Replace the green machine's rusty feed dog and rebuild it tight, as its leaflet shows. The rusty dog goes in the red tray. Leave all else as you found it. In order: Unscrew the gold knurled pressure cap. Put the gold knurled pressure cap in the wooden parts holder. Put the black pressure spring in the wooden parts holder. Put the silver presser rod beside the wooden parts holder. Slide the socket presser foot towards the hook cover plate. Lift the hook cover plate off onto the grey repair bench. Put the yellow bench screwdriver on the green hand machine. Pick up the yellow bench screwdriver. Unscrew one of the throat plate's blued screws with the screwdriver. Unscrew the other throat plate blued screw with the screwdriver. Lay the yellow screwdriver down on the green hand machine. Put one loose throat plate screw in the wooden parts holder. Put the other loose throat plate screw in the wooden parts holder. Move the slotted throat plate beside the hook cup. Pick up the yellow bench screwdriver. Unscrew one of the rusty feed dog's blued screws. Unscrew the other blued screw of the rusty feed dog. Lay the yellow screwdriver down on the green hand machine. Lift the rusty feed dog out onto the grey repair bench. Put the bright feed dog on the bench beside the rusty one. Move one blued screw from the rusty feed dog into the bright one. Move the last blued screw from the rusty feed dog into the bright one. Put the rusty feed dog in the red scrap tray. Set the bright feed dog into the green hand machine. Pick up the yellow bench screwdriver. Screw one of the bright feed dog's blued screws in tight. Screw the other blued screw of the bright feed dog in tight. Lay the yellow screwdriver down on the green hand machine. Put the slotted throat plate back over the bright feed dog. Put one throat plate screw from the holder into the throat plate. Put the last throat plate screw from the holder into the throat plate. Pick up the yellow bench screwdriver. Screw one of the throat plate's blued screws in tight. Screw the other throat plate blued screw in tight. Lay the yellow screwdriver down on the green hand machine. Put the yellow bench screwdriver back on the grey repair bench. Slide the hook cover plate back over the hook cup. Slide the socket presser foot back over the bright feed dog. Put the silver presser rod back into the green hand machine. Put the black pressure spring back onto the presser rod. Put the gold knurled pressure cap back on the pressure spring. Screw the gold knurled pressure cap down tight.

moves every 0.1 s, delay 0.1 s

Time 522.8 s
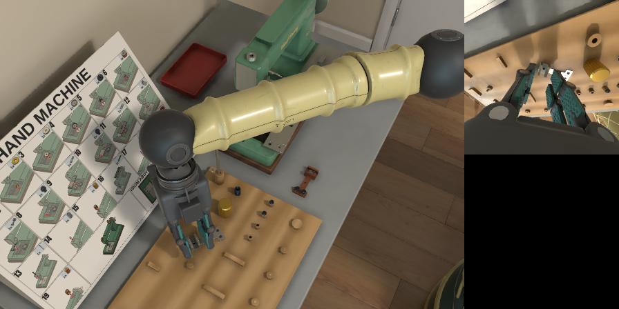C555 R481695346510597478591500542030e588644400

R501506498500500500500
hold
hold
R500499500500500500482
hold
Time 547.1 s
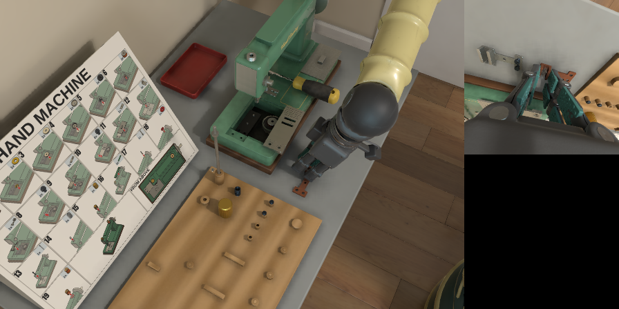C555 R536697389471594518449500414017e613618479

R503478505500503500500e505491505
R504468509500504500500e507486506
R507460512501504500500e510480508
R508451513501504500500e512475508
R508448514500505499500e514473509
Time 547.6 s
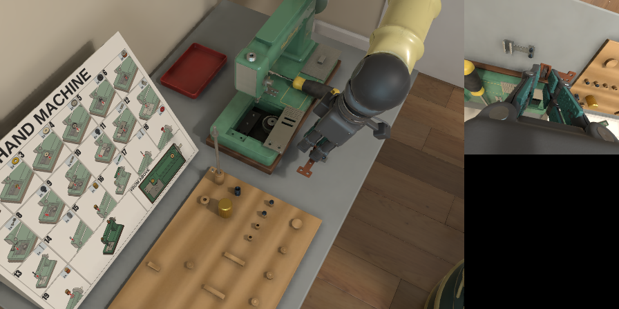C555 R539680393471594520444500417017e618609484

R507453513500505499500e513475507
R506461511500504499500e511479505
R504472508501503500500e507487503
R502481505501502500500e505491502
R501492502
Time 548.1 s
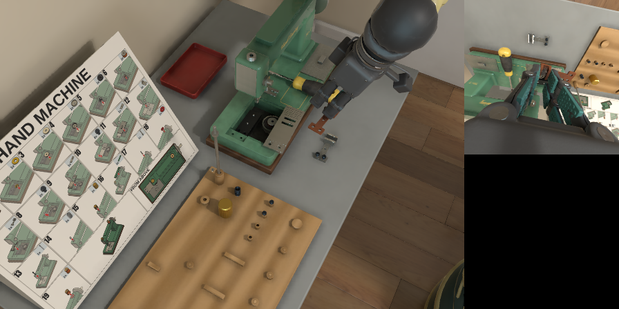C555 R542660399473594522438500421017e623600486

hold
hold
hold
Re503486498
Re506471494
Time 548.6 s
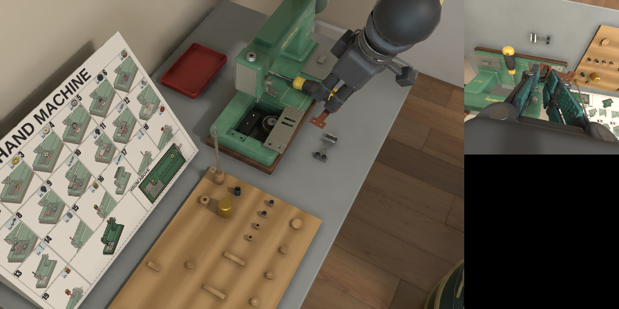C555 R542658399474594522438501422017e624596486

Re507466491
R501499499e508467491
Re508466489
Re508467487
Re508468486
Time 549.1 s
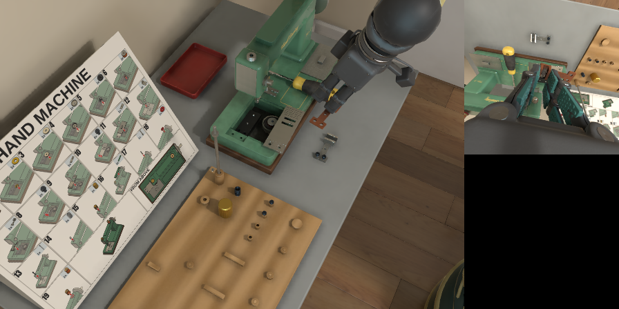C555 R543658399473594522438501422017e628577480

Re507468483
R500499499e507468482
Re508469480
Re508470479
Re508470478
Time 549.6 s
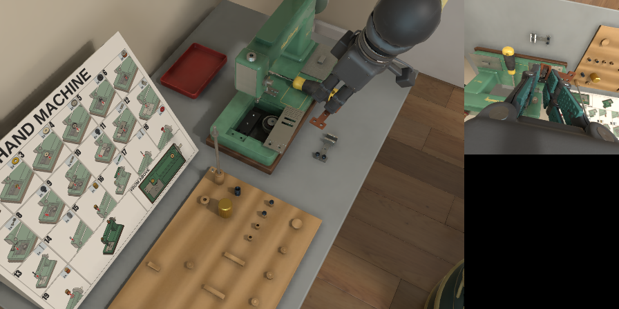C555 R543658399473594522438501422017e633560469

Re507471476
Re507473475
R500500500e508474473
Re506481479
hold
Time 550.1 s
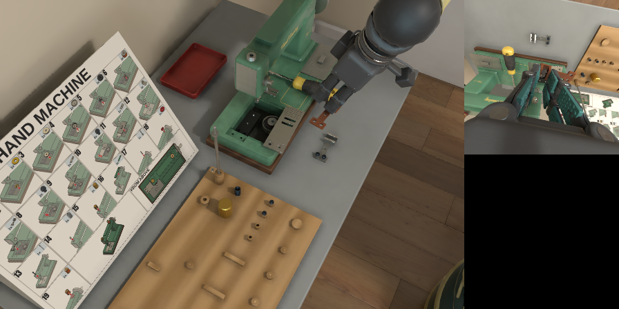C555 R542658399473594522438501422017e636546456

hold
hold
hold
R498492507500502500500
R494484518500503500500
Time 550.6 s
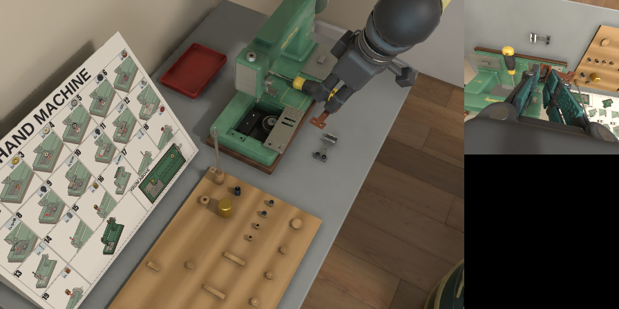C555 R542657400473594522437501422017e637546456

R490475529500504500500
R486469537500506500500
R481465542500507500500
R476466545500508500500
R467473544501508500500e497504503
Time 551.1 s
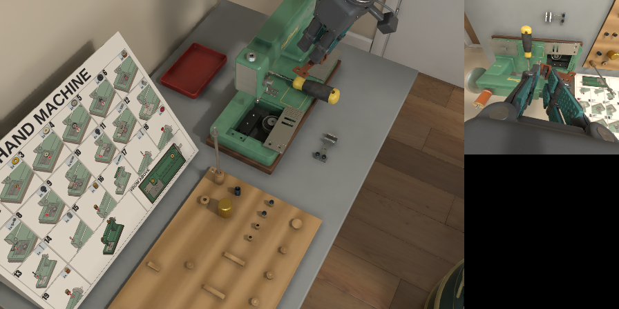C555 R533640421477594524428500430017e644546466

R459482541501508500500e486509496
R451491537501508500500e476516492
R447498534501508501500e468522488
R445504532501508501500e464527485
R445509531501508501500e461532482
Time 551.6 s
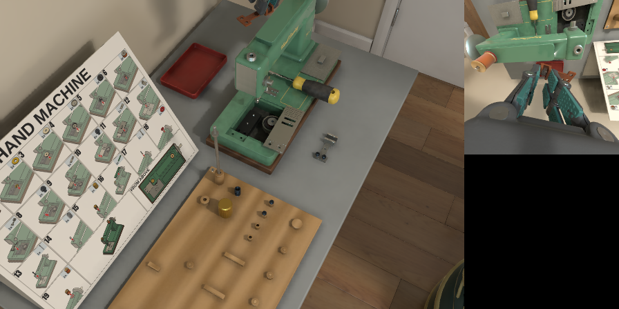C555 R507635442482594527418501442017e629557461

R447519529501509502500
R450529527501510502500
R455539524502510501500
R461546519502509501500
R472549513502507502500
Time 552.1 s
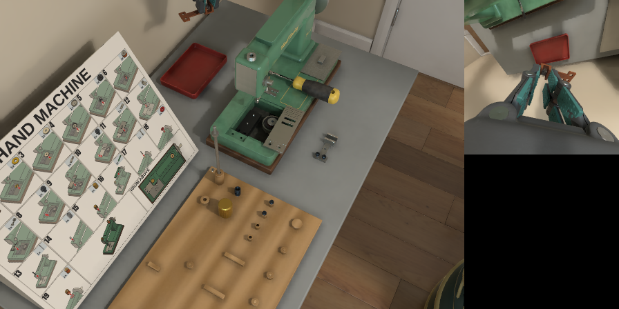C555 R481652457488594531409502458017e607582450

R482551508501505502500
R491551504501504501500
R496552499e489526496
R498550497500502501500e492522497
R500545498500502501500
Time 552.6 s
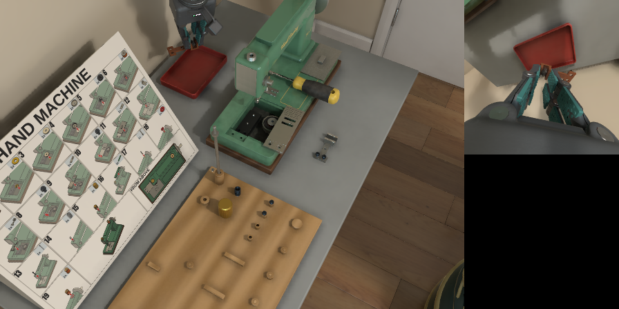C555 R476680459489594533406501465017e599600447

R500534499
R500522500500501500500
R500510499
R501503499
hold
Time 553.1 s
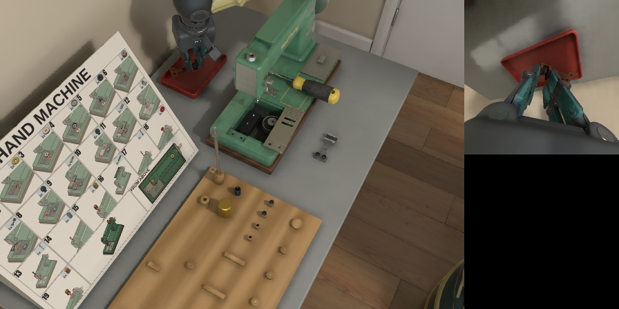C555 R475691459489594533406501467017e598606446

hold
hold
R500501500
R500504500
R499506500
R499506500
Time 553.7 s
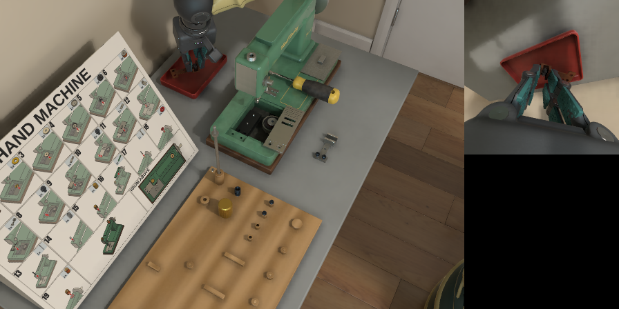C555 R475693459489594533406501467017e598607446

R500505500
R500504499
R500505500
R500505500
R500505500
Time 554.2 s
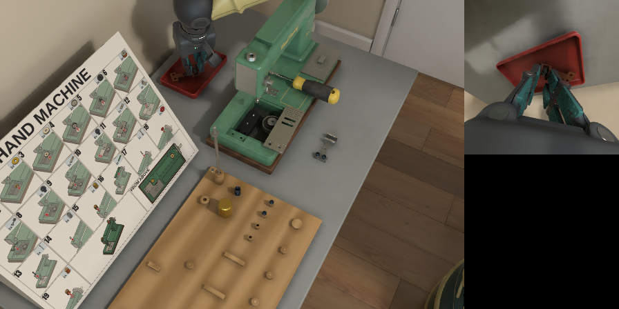C555 R475696460489594533406501467017e597609446

R500505500
R500505499
R500505499
R501505500
R500499500
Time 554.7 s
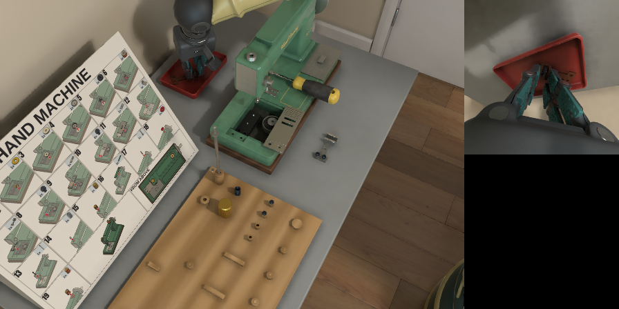C555 R475698459489594533406500467017e597610446

hold
hold
hold
hold
hold
R501500500500500500516
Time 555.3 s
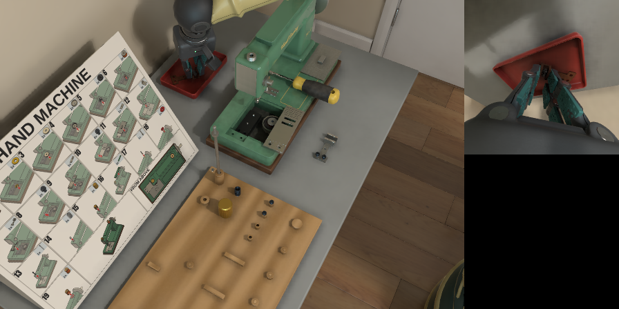C555 R475698460489594533406501467017e597610446

hold
hold
hold
R500494499
R500484499
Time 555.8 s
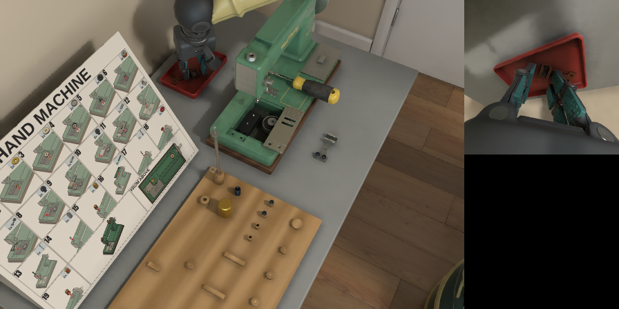C555 R475697459489594533406501467033e597610446

R500470500498500501500
R500456500494502502500
R501445500490503504500
R503440499487504505500
R508438497487507504500e518467517
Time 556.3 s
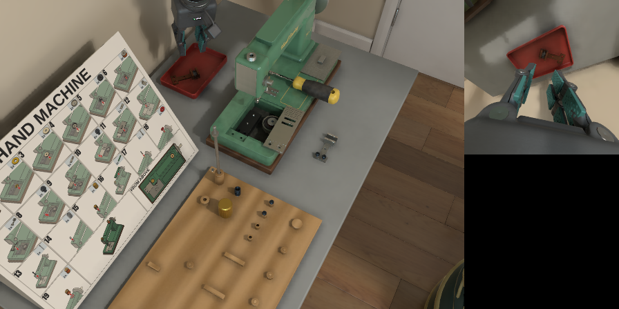C555 R476672459485597520405491471033e603597454

R515438493489510504500
R522441487492512503500
R529445484494515502500
R535451481496517502500
R542458477496518501500
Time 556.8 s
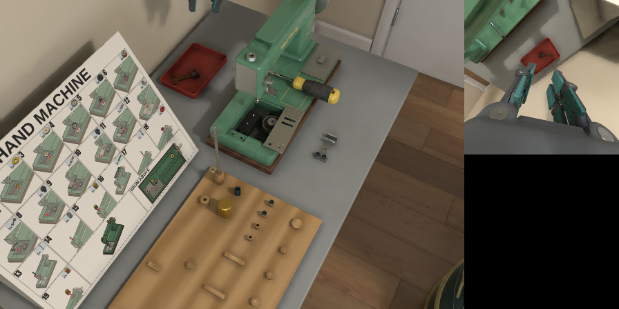C555 R489642452481598511402482497033e618573462

R548467473496518501500e537453508
R551480470496517501500e538456506
R554491468497517501500
R555498467497516500500
R554504467496517502500
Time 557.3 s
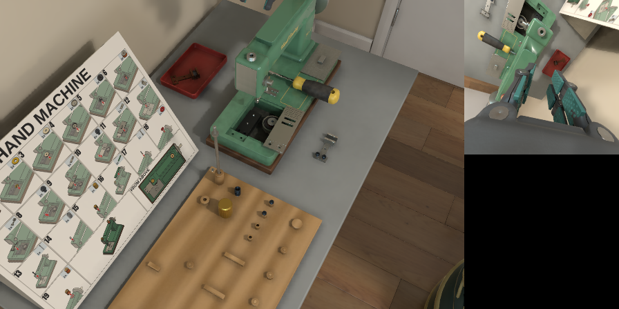C555 R517632436481597512407478530033e639550466

R551514466495520507500e535468497
R544523468495521511500e532468489
R534529472495520514500e524470480
R526532477496519515500e516470467
R520529482496516514500e509473460
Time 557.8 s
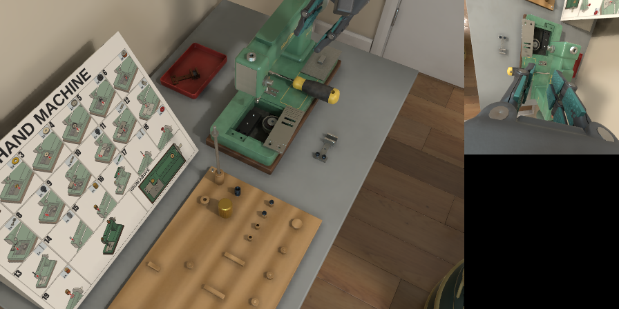C555 R539645420463592514432463564033e654532456

R515523485497513511500e504477457
R513519488498511510500e500479450
R512520489498511510500e499480439
R511519489498511509500e497483428
R510516490498510508500e496489428
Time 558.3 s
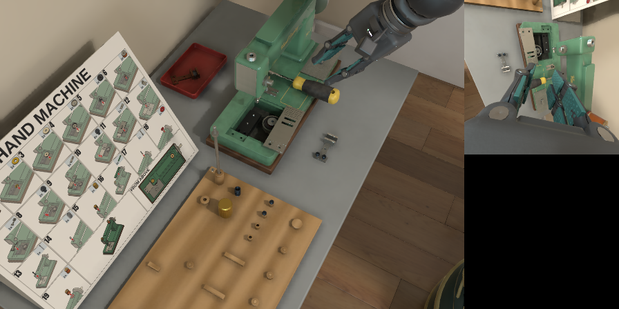C555 R546656413449583520457455578033e654521424

R510515492499509507500e495495446
R511516493499508507500e493502481
R510516493498508508500e490507511
R509515492498509508500e486512528
R509517490498510509500e480518538
